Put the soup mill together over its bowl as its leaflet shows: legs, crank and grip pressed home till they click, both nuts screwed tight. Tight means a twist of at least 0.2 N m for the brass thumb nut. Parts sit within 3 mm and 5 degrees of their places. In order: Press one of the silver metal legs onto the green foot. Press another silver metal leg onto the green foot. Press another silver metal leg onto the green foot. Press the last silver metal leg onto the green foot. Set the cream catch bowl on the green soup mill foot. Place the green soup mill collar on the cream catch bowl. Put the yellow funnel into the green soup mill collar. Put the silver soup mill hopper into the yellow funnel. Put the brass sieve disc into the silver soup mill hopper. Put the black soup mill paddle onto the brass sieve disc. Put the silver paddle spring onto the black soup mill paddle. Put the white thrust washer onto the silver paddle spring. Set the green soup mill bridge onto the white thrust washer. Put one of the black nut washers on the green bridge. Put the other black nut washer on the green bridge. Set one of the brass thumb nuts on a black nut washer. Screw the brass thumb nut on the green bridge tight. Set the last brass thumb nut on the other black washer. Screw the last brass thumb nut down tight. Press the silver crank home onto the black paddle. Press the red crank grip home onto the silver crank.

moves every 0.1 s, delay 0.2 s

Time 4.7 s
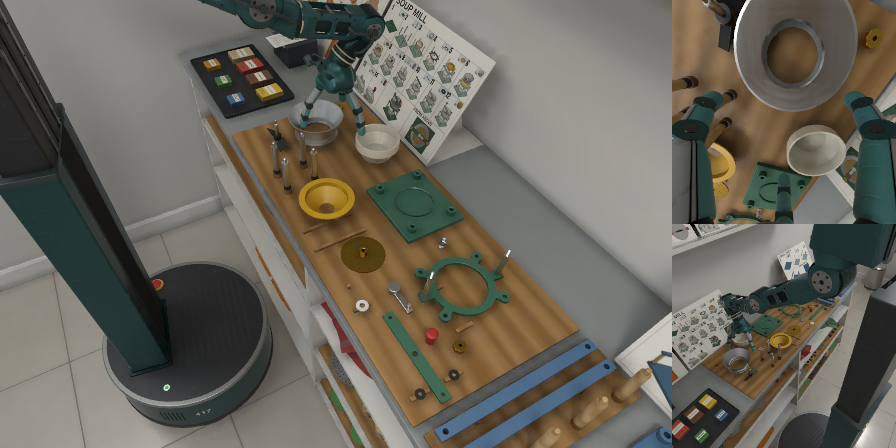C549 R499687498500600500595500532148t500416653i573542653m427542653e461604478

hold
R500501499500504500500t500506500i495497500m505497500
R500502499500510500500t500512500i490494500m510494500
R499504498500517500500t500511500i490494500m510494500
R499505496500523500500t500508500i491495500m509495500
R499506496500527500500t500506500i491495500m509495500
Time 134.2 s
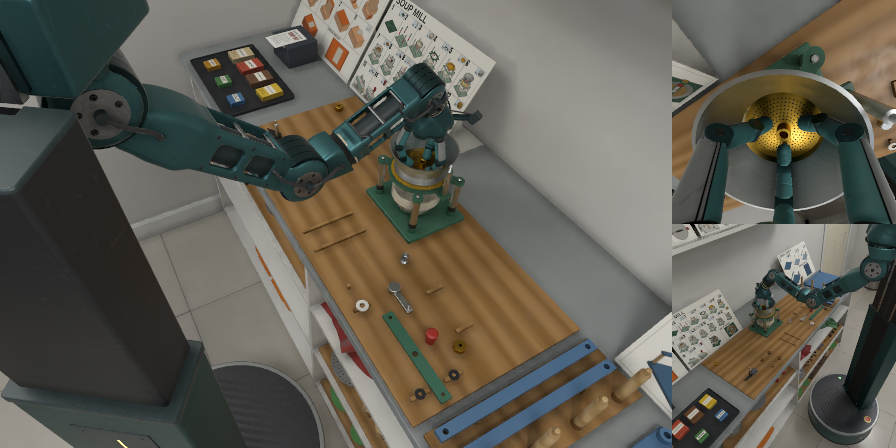C549 R547676447501600502448503415038t500476653i525514653m475514654e483639398

R482467512500495500500i496498499m503498499
R470467519500492500500
R462471524499490500500m502499499
R460482526499490501500
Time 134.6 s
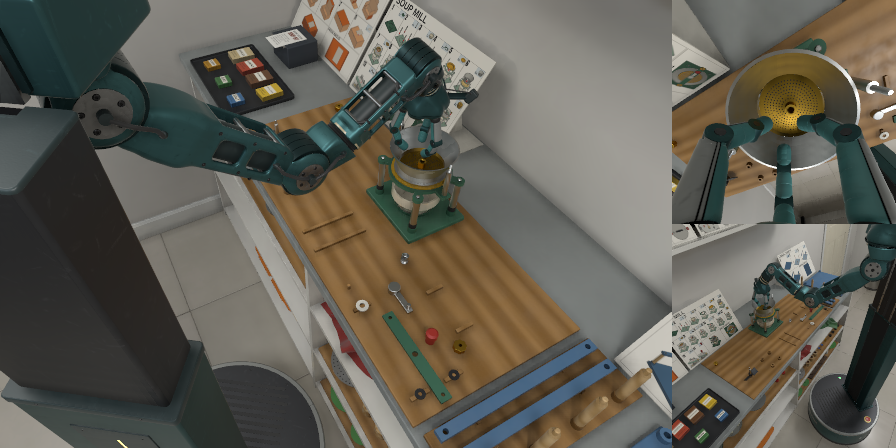C549 R538663453502600503455503411034t500476653i522513653m478513653e483637401

R462495525500490501500
R459508527500489501500
R453517530499488500500
R449522533499487500500
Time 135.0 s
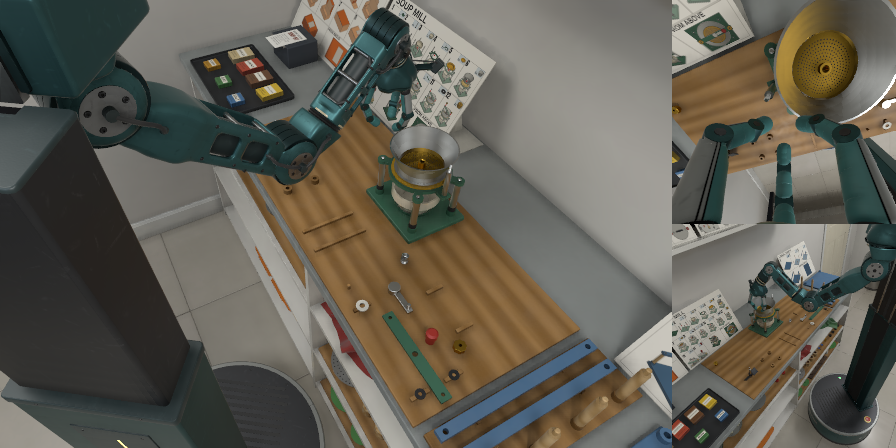C549 R523661463501600502467502405033t500476653i522512653m478513653e476639407

R447523535500487501500
R447523535500487501500
R447523534500486500500
R447522534500486500500
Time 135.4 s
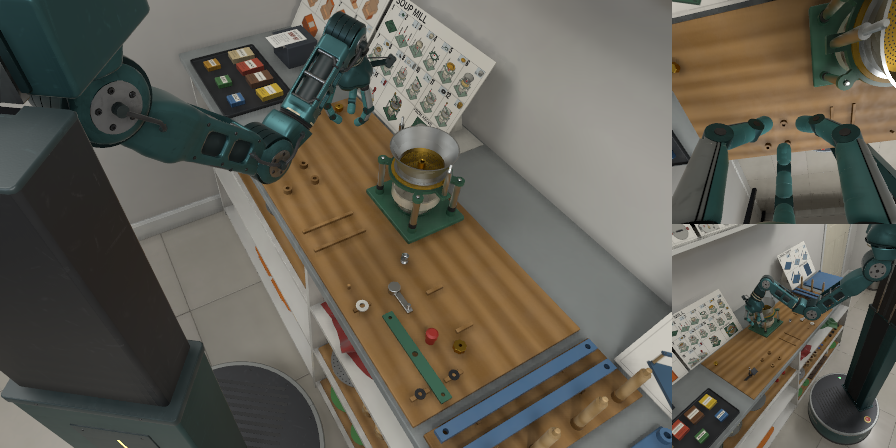C549 R499672480500600501489501401033t500476653i521512653m478513653e464643412

R447523534500486500500
R447523534500487500500
R448522534500487500500
R454519530501488500500
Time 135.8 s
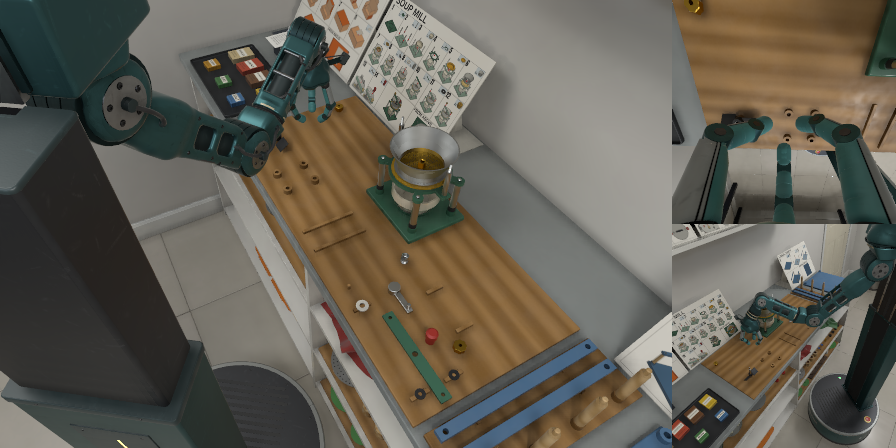C549 R479680493501600500506500400033t500476653i521512653m478513653e454643418

R461516526501490500500
R471512519501493501500
R481507513501495501500
R490504506
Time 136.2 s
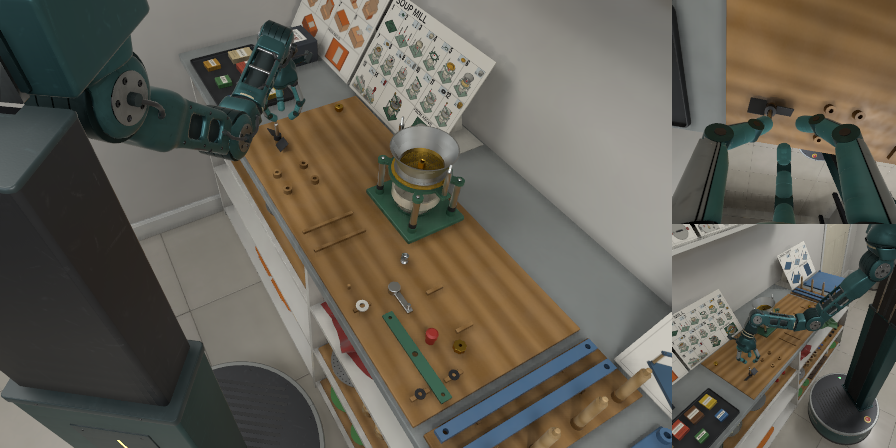C549 R462688504501600500521500402033t500476653i521512653m478513653e448640424

R497501502500499500500
hold
hold
hold
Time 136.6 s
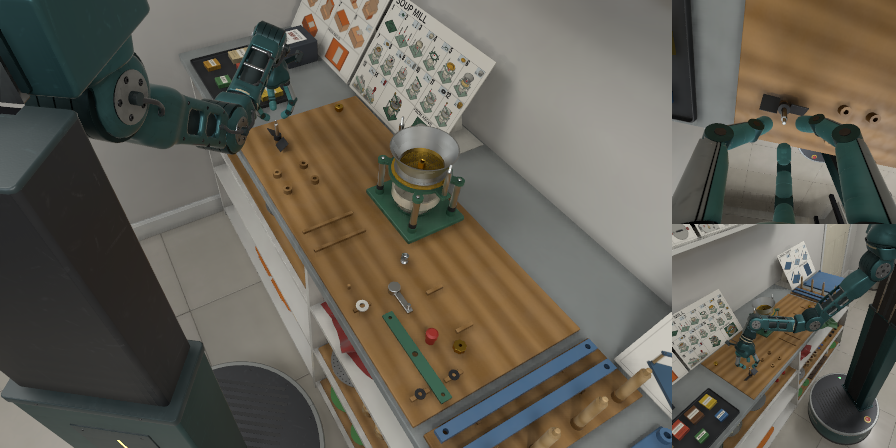C549 R460689506500600500524500403033t500476653i521512653m478513653e447639425

hold
R501508500500499500500
R501517500
R501522500501499500500
R501523500
